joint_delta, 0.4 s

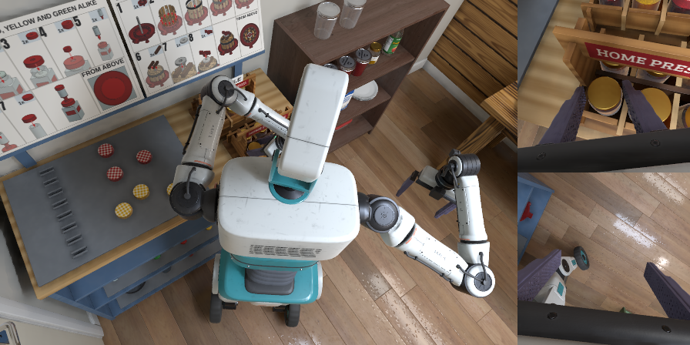R joints -60 56 82 132 -90 114 -140, 190 -484 1007, 0 0 -100, -50 -86 0, 128. L joints 104 -5 -120 100 85 -92 159, 417 70 923, 33 51 -80, 84 -55 0, 57. Torso joints 400. Base. Camera -311 116 2054, 48 -5 -88, 4 -100 8

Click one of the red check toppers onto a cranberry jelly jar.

L518495526505522480499500
